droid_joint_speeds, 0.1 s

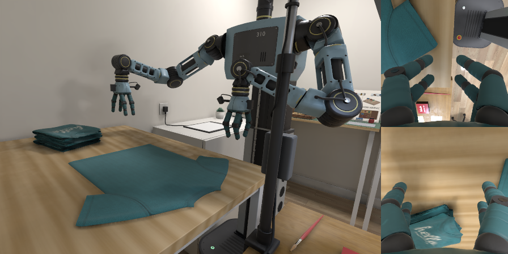R joints 24 51 -10 87 53 -104 -86, 469 -449 973, 0 0 -100, 0 100 0, 112, tips 19 -66 131, 19 66 131, -19 66 131, -19 -66 131. L joints 21 26 -56 129 35 -115 74, 289 70 942, 0 0 -100, -100 -6 0, 35, tips 19 25 131, 19 -25 131, -19 -25 131, -19 26 131. Torso joints 801. Base. Camera 914 481 1114, -68 -71 -21, -73 69 4

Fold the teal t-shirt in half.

[0.01, 0.01, -0.01, 0.00, 0.01, -0.01, 0.01, 0.00, 0.000, 0.000, 0.000, 0.000, 0.000, 0.000, 0.000, 0.000, 0.000, 0.000, 0.000, 0.000, 0.31, 0.10, -0.15, 0.07, 0.32, 0.02, 0.26, 0.69, 0.000, 0.000, 0.000, 0.000, 0.000, 0.000, 0.000, 0.000, 0.000, 0.000, 0.000, 0.000, -0.044, 0.000, 0.000, 0.00]
